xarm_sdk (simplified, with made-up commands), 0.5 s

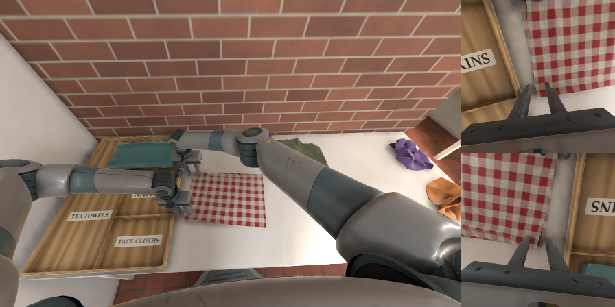R 624 129 830, -2 -7 -100, 17 98 -7, 42. L 426 168 831, -1 -7 -100, -17 -98 7, 37. Base. Head -7 51. Camera 133 -6 1580, 63 -7 -78, -11 -99 0
right.set_servo_cartesian([623.8, 128.6, 829.8, -175.8, -0.3, 170.2])
right.set_gripper_position(278)
left.set_servo_cartesian([426.2, 168.5, 831.4, 176.1, 0.0, -9.8])
left.set_gripper_position(246)
base.move(0.0, 0.0, 0.0)
head.move(-6.5, 50.6)

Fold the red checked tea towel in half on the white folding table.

right.set_servo_cartesian([622.7, 128.0, 808.8, -175.9, -0.2, 170.2])
left.set_servo_cartesian([426.4, 168.5, 810.6, 176.1, -0.1, -9.8])
base.move(0.2, 0.0, 0.0)
